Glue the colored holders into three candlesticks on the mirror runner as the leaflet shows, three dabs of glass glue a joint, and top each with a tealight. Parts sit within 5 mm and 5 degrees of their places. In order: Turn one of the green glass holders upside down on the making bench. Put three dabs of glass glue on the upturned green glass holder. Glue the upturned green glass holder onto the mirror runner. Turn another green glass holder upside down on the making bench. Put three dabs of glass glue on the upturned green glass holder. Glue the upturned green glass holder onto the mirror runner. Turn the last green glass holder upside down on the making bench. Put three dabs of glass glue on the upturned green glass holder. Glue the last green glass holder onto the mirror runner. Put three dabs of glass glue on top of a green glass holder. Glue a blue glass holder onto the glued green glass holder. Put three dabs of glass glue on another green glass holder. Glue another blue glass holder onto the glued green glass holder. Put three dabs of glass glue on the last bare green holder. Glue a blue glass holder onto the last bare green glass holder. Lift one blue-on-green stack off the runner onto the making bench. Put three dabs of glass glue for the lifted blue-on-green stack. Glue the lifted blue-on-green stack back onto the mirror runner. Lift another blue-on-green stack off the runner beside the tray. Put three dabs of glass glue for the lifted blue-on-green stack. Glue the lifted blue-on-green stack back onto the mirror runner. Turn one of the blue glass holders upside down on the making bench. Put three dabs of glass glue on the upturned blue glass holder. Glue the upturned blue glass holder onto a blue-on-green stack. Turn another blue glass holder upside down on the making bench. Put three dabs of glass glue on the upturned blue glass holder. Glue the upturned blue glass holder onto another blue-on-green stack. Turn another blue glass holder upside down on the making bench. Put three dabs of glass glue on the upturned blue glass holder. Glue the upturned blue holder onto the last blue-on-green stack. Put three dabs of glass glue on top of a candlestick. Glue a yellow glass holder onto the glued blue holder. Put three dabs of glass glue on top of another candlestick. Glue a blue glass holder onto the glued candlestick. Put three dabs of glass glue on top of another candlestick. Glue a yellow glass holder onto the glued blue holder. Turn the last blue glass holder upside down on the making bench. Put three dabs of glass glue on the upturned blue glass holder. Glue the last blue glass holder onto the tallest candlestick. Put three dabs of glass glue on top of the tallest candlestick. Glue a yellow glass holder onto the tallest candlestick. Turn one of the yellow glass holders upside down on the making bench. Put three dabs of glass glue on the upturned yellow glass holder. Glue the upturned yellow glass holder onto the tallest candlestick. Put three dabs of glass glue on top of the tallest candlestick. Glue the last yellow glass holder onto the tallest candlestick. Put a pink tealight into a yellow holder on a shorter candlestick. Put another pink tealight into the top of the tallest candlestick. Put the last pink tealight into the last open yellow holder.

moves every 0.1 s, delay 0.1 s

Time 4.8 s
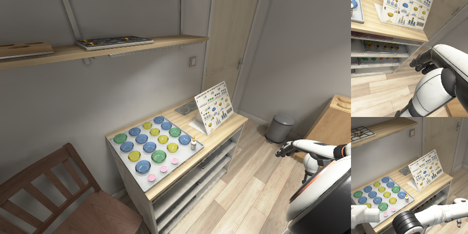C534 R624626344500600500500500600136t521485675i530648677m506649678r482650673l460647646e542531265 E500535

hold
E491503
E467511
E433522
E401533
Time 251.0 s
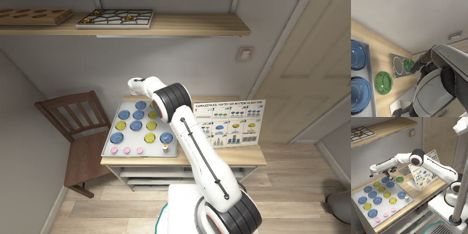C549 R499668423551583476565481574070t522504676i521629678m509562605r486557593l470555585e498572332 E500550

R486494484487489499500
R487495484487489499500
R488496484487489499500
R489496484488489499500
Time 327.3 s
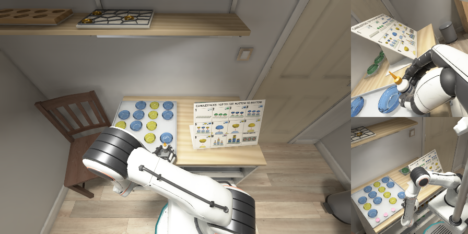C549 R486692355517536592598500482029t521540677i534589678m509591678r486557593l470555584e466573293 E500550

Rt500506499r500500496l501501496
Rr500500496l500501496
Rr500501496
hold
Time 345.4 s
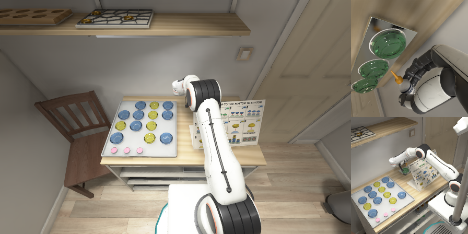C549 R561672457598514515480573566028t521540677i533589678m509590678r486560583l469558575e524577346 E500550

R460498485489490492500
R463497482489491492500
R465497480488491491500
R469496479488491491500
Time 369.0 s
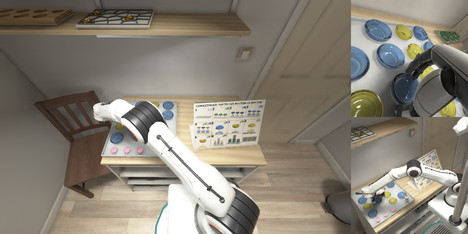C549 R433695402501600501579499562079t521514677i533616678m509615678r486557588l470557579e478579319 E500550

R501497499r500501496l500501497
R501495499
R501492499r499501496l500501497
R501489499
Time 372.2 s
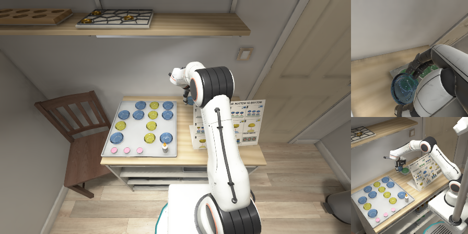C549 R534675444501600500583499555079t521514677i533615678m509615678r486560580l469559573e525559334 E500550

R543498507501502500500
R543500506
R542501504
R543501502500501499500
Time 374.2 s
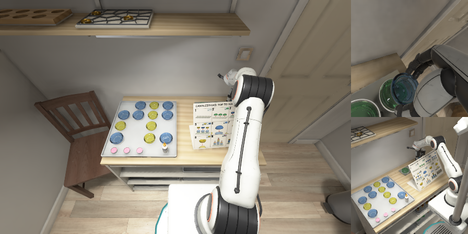C549 R610682450501600500586499550079t521514677i533615678m509615678r486560580l469559573e559570340 E500550

hold
R500499499
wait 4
R499498499
R498498499
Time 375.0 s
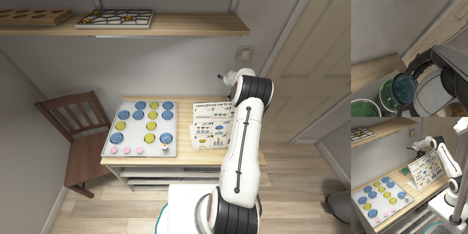C549 R610683450501600501587499550079t521514677i533615678m509615678r486560580l469559573e559570341 E500550

hold
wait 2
R500499499
R500500500
R500502501
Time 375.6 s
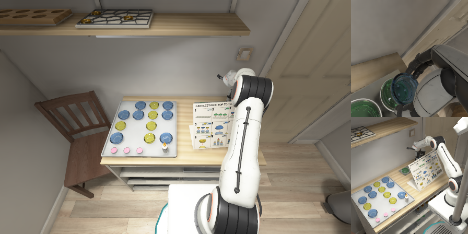C549 R610683450501600501587499550079t521514677i533615678m509615678r486560580l469559573e559570341 E500550

R500502501
R499502500
R499502500
R499502500501500500500
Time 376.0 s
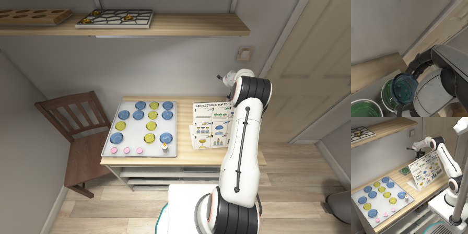C549 R610685451501600500587499550079t521514677i533615678m509615678r486560580l469559573e559572342 E500550

R500501500
R500500500
R500500499
R500501499
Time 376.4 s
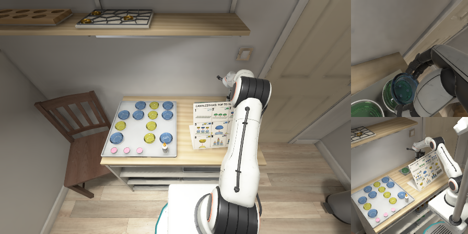C549 R610686451501600501587499550079t521514677i533615678m509615678r486560580l469559573e560572342 E500550

hold
R499500499
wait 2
R500501499t501509499i500495500m500495499r500501499
Rt500503500i500498500m500498500
Rt500499500i500501500m500501500r500499500
Ri500502500m500502500r500499500
Rt500499500i500502500m500502500
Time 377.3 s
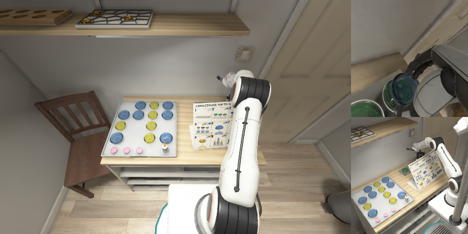C549 R610687451501600501587498550081t521513676i534616678m509615678r486560580l469559573e560573342 E500550

Rt500498500i500503500m500503500
Rt500495500i500507500m500507500r500500502l500499502
Ri500507500m500508500r500499502l500500504
Rr500498508l500499505
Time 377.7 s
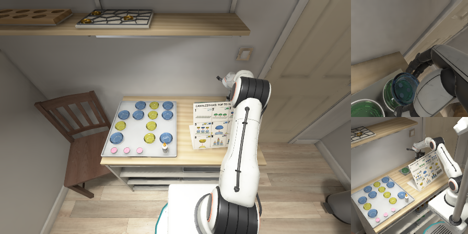C549 R610687451501600501587498550088t521510676i534620678m509619678r486560580l469559573e560573342 E500550

Rr500499506l500499505
Rr500499504l502496505
Rr500500503l501497505
Rr500500503l501498504
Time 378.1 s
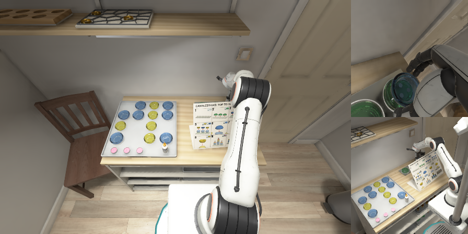C549 R610687451501600501587498550096t521508676i534624678m509625678r486558588l469557580e560573342 E500550

Rr500500503
Rr500500503l500501502
Rr500500503
hold
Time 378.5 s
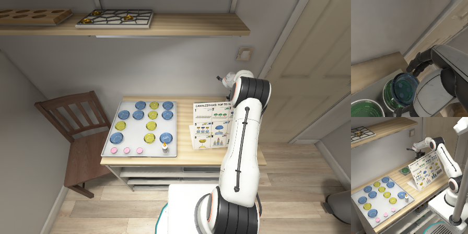C549 R610687451501600501587498550096t521507676i534624678m509625678r486558592l470555584e560573342 E500550

hold
R499496499
R499494499
R499489500
R499485500
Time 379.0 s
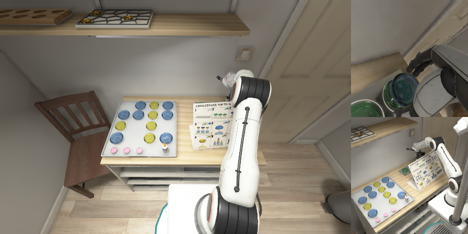C549 R610686451501600501587498550096t521507676i534625678m509625678r486558593l469556585e559572342 E500550

R497480500
R493479498
R487478497
R481478496
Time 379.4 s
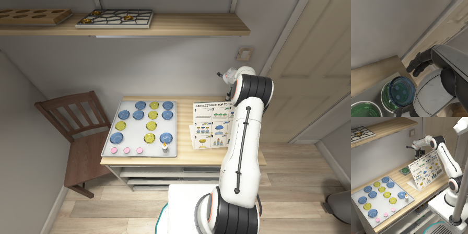C549 R609679451501600501587498550096t521507676i534625678m509625678r486558593l469556585e558568340 E500550

R475482496498498500500
R472485496497496500500
R474489495495492499500
R477493493492489499500
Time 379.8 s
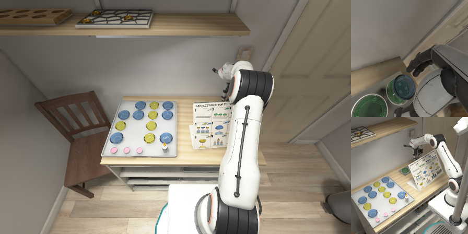C549 R599671450501600500585499553096t521507676i534625678m509625678r486558593l469556585e553562337 E500550

R479497493491487499500
R481499493490486499500
R481500493490486499500
R480500493491485499500
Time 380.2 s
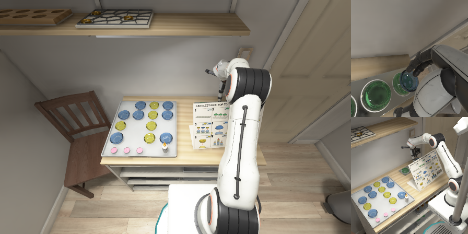C549 R589669447505599487574505568096t521507676i534625678m509625678r486558593l469556585e550560336 E500550

R481500493491485498500
R481499493491485498500
R480500493491485499500
R481500493491485499500
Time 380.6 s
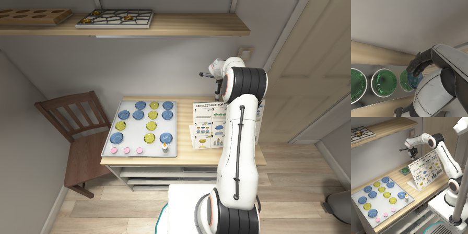C549 R581669443513596476557513581096t521507676i534625678m509625678r486558593l469556585e547560336 E500550

R481500493491485499500
R481499493491485499500
R482497492492485499500
R482497492492485499500
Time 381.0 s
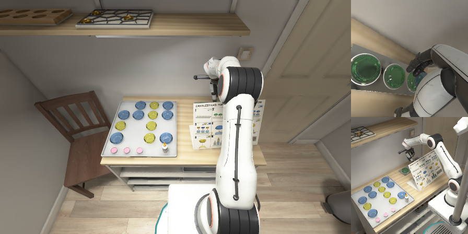C549 R573669440522592467537524590096t521507676i534625678m509625678r486558593l469556585e545559336 E500550

R481497493492485499500
R481498493492485500500
R481498493492484500500
R481498493492484499500
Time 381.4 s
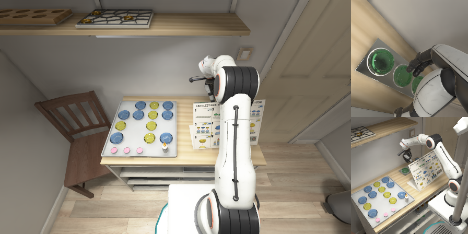C549 R566668437533587462515535593096t521507676i534625678m509625678r486558593l469556585e542559335 E500550

R480498492492484499500
R479498491493485500500
R479498491493485500500
R479497492493485500500
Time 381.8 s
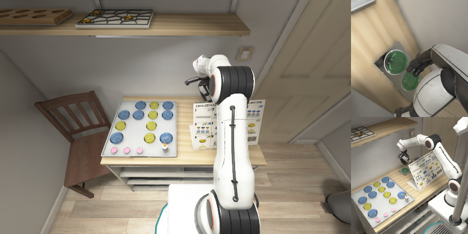C549 R557668434544582462493545589096t521507676i534625678m509625678r486558593l469556585e538558335 E500550

R478498492492484500500
R479497492493484500500
R478498492493485500500
R478497492493484500500
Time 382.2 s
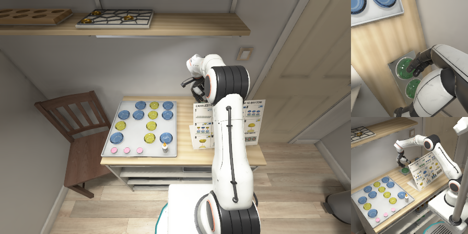C549 R548667431554577465473555579096t521507676i534625678m509625678r486558593l469556585e535558334 E500550

R477498491492484500500
R476498490493485500500
R474499490493485501500
R473498490493484500500
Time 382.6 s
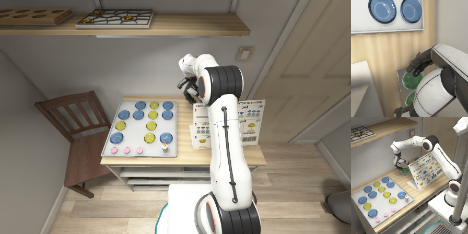C549 R538666428562573472455563564096t521507676i534625678m509625678r486558593l469556585e530558334 E500550

R473498489493484500500
R473499488492485500500
R472498486492485500500
R470498485492485500500
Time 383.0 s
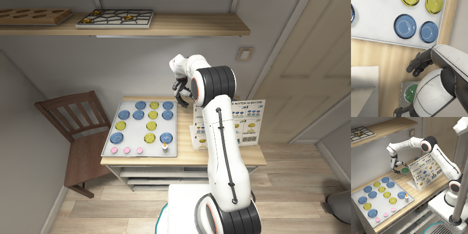C549 R526665425568570480442569543096t521507676i534625678m509625678r486558593l469556585e525558333 E500550

R469499483492485500500
R469500483492485499500
R471499483493486499500
R474498485494489500500
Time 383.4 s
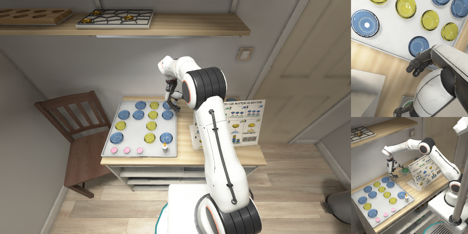C549 R513665419573568489435573520096t521507676i534625678m509625678r486558593l469556585e519559332 E500550

R483499489495493500500
R491500494497496500500
R497499497
hold
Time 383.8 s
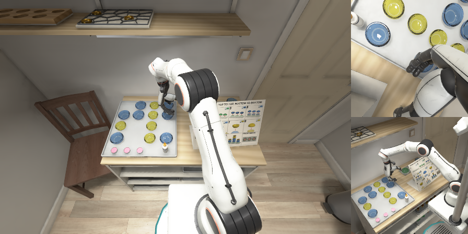C549 R504665414575566495434575506096t521507676i534625678m509625678r486558593l469556585e515559331 E500550

hold
hold
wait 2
R502500499
hold
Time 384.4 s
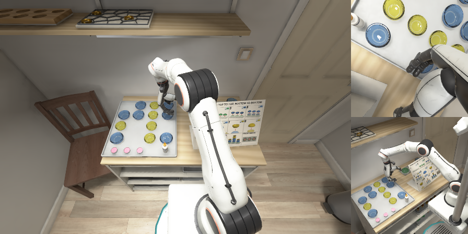C549 R504665414574567494434575506096t521507676i534625678m509625678r486558593l469556585e515559331 E500550

R502499499
hold
hold
R496499495499498500500t501504500i500496500m500497500
R491499490498496499500t501509500i500490500m500492500
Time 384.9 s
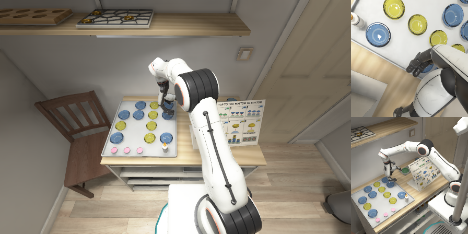C549 R504665414574567494434575506096t521507676i534624678m509625678r486558593l469556585e515559331 E500550

R482498483496492498500t500513500i500487500m500488500
R474498477494489497500t500512500i500494500m500488500
R466499469492487496500t500504500i500495500m500495500
R464499463492487495500t500502500m500497500
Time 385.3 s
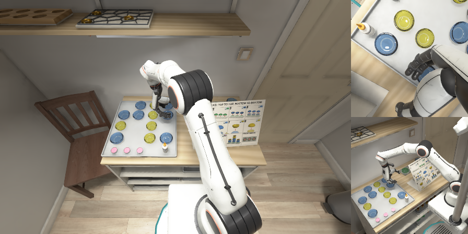C549 R495664407577564500436577492070t521521676i534613678m509612678r486558593l469556585e511559329 E500550

R463500459492487493500t500499500i500499500
R465500459492488492500t500504500i500498500m500497500r500500499l501500498
R467502458492488491500t500501500i500500501m501500500r500499500l501500500
R470503457493489489500t500505500i500497500m500498500r500500499l500500499
